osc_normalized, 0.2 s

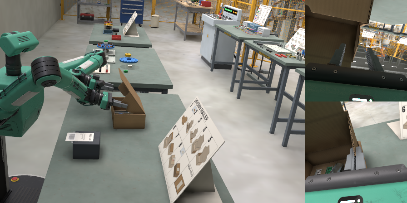R 630 -48 124, 96 15 -24, 14 -99 -4, 2. L 527 153 142, 95 18 -24, -19 98 -1, 50. Base. Camera 782 -1588 760, -1 93 -36, 100 4 8

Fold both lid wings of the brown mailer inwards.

[0.001, -0.004, -0.003, 0.000, 0.000, 0.000, 1.00, -0.051, 0.117, 0.163, 0.225, 0.306, -0.332, -0.12, 0.000, 0.000, 0.000]
